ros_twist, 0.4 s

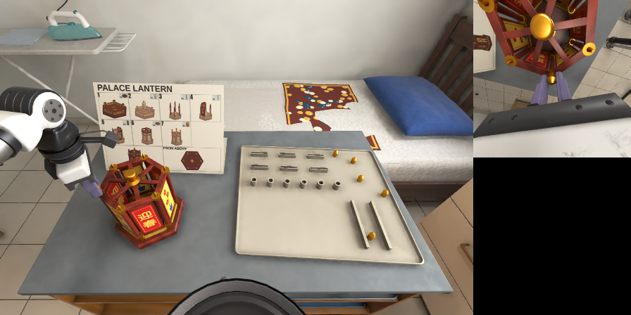R 565 331 199, 0 1 -100, -86 -52 -1, 17. Base. Head 0 47. Camera 250 0 644, 68 0 -73, 0 -100 0

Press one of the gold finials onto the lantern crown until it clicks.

twist: {linear: {x: 0.000, y: -0.001, z: 0.004}, angular: {x: 0.00, y: 0.00, z: 0.00}}
gripper: {position: 0.000}
cmd_vel: {linear: {x: 0.000, y: 0.000}, angular: {z: 0.000}}
head: {pan: 0.00, tilt: 0.00}
